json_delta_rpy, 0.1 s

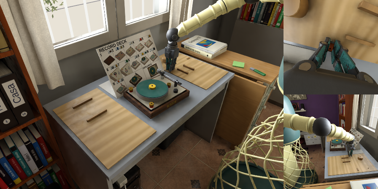R 814 15 31, 0 0 -100, -99 -15 0, 15. Base. Camera -58 887 734, 64 -46 -61, -59 -81 -1

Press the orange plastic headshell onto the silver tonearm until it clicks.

{"arm": {"position": {"x": 0.1, "y": -0.1, "z": 2.9}, "grip": 0.00}}
